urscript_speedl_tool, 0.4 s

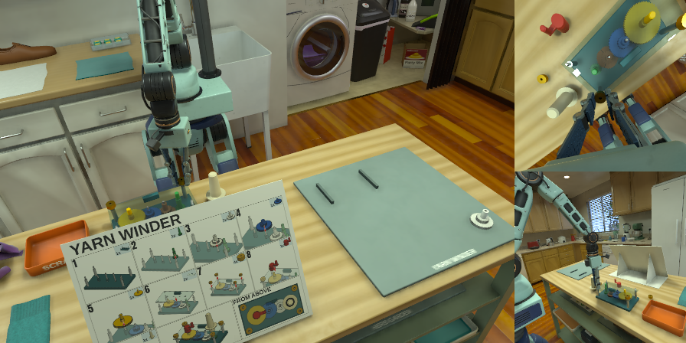R -256 652 833, 0 100 0, -100 0 5, 23. Base. Camera 740, -4 61 79, 100 6 0

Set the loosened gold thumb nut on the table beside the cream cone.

speedl(in_tool([0.000, 0.000, 0.000, 0.00, 0.02, -2.09]), a=5)
rq_move(230)
set_base([0.000, 0.000, 0.000])
